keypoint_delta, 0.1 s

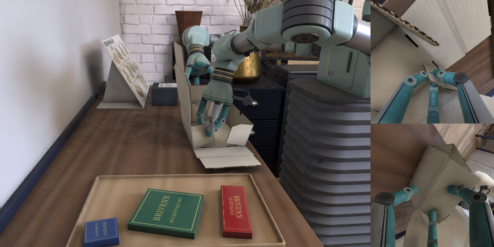R 57 263 1061, 9 74 -66, 11 -67 -73, 68, tips 0 -41 146, 36 22 146, -36 21 147. L 72 326 839, -22 96 -20, -1 -20 -98, 0, tips 0 11 146, 1 -5 145, -8 0 145. Base. Camera 370, 0 34 94, 100 -1 0

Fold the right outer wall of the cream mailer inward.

R499501498501498498500505504t500500500i499500500m500501500 L502503500499493470499506531t500476484i473520473m531513474 B500500500
